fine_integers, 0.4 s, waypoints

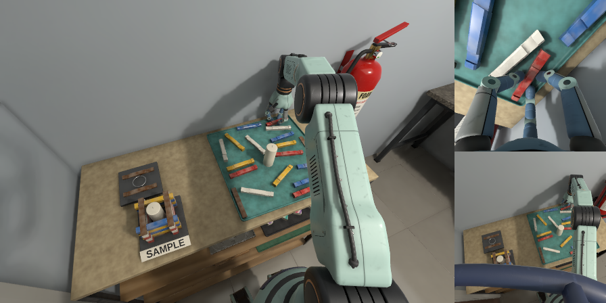R 601 -279 917, 0 0 -100, 100 3 0, 22, tips 0 -19 147, 16 10 147, -16 10 147. Base. Head -22 51. Camera 43 182 1533, 59 -23 -77, -37 -93 0
60108,-27927,91678,21828,22576,-33,2245,0,-1948,14734,1620,1003,14727,-1642,983,14741,0,0,0,-3779,8861

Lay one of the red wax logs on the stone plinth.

60062,-27790,92376,21830,22576,-33,536,0,-1662,14534,1116,686,14548,-1344,782,14551,-18,12,-1,-3769,8848
